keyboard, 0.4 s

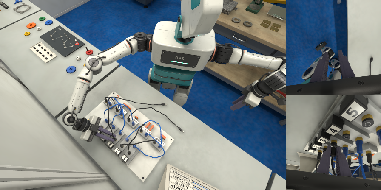R -171 841 192, 70 69 -19, 26 0 97, 14. L 503 710 335, -7 100 5, -60 0 -80, 27. Base. Camera 1767, 0 87 49, 100 0 0

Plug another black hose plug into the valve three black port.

R> f2 s1 x14
